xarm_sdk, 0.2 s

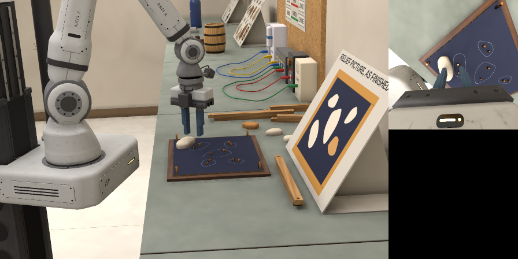R 339 174 55, 0 0 -100, 97 -24 0, 31. Camera 816 -1291 533, -29 91 -30, 95 29 -5
arm.set_servo_cartesian([338.7, 174.5, 54.6, -179.9, -0.2, 76.0])
arm.set_gripper_position(239)

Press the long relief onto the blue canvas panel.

arm.set_servo_cartesian([325.2, 169.9, 54.9, -179.9, -0.2, 79.2])
arm.set_gripper_position(343)
